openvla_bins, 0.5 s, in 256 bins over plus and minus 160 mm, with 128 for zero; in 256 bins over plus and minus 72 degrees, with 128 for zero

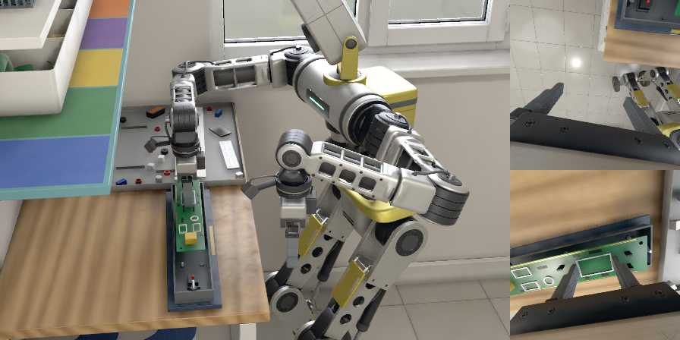R -166 61 1867, 0 86 51, -10 -50 86, 60. L 73 143 1489, 1 86 51, 4 -51 86, 110. Base. Camera 1075, -1 -86 -51

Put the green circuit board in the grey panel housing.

128 146 138 128 128 128 117 128 128 128 128 128 128 255 128 128 128
